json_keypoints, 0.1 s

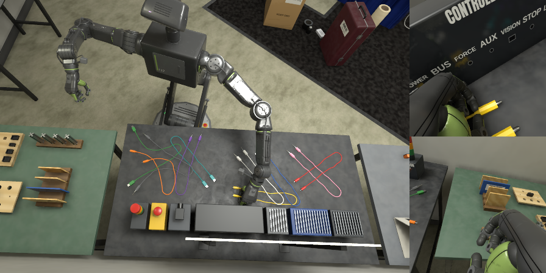R 360 -347 231, 4 38 -93, 100 -7 1, 4, tips 17 33 106, 18 61 108, 6 44 74, -10 40 66, -21 39 59. L 546 539 -5, 4 -28 -96, -99 -14 -1, 0, tips 18 -36 105, 19 -55 107, 6 -44 71, -10 -40 63, -21 -40 57. Base. Camera 812 356 1258, -39 -7 -92, -30 95 6
{"right": {"points": [356.2, -392.6, 341.7, 348.5, -346.5, 230.5, 372.4, -348.1, 230.8], "thumb": [17.2, 33.3, 106.4], "index": [18.1, 60.9, 107.9], "middle": [6.3, 43.6, 74.1], "ring": [-9.8, 40.1, 66.0], "little": [-21.5, 39.2, 59.4]}, "left": {"points": [540.5, 572.4, 110.0, 536.0, 537.8, -5.3, 555.8, 540.6, -5.2], "thumb": [17.8, -36.2, 105.1], "index": [18.8, -55.2, 106.9], "middle": [6.0, -43.6, 71.1], "ring": [-9.8, -40.3, 63.2], "little": [-21.2, -39.5, 57.0]}, "base": [0.0, 0.0, 0.000]}

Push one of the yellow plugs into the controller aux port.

{"right": {"points": [356.6, -392.5, 341.6, 348.9, -346.3, 230.5, 372.8, -347.9, 230.8], "thumb": [17.2, 33.2, 106.4], "index": [18.0, 61.0, 108.0], "middle": [6.2, 43.6, 74.0], "ring": [-9.9, 40.3, 65.5], "little": [-21.3, 39.2, 59.5]}, "left": {"points": [540.7, 571.9, 121.3, 536.2, 537.1, 6.1, 556.0, 540.0, 6.2], "thumb": [18.7, -44.9, 101.2], "index": [20.3, -47.9, 103.0], "middle": [5.9, -43.6, 68.9], "ring": [-9.8, -40.4, 60.8], "little": [-20.2, -40.0, 55.0]}, "base": [0.0, 0.2, 0.000]}
